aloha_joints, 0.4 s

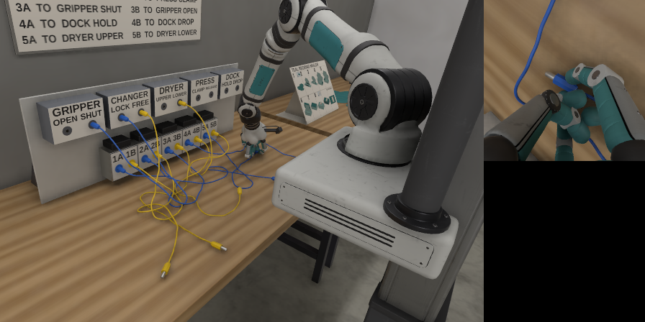R joints 29 63 85 116 -26 145, 590 -406 18, 8 -50 -86, 46 79 -41, 32, tips 0 29 99, 15 -5 146, 16 22 108, -10 13 147, 15 4 119. Torso joints 784. Base. Camera -81 675 593, 51 -74 -45, -80 -60 9
[0.505, 1.096, 1.484, 2.030, -0.457, 2.523, 0.20, 0.000, 0.029, 0.099, 0.015, -0.005, 0.146, 0.016, 0.022, 0.108, -0.010, 0.013, 0.147, 0.015, 0.004, 0.119, 0.784, 0.000, 0.000, 0.000]

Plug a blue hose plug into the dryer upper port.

[0.522, 1.086, 1.517, 1.945, -0.398, 2.519, 0.20, 0.000, 0.028, 0.100, 0.015, -0.005, 0.146, 0.016, 0.022, 0.108, -0.010, 0.013, 0.147, 0.016, 0.006, 0.117, 0.784, 0.000, 0.000, 0.000]
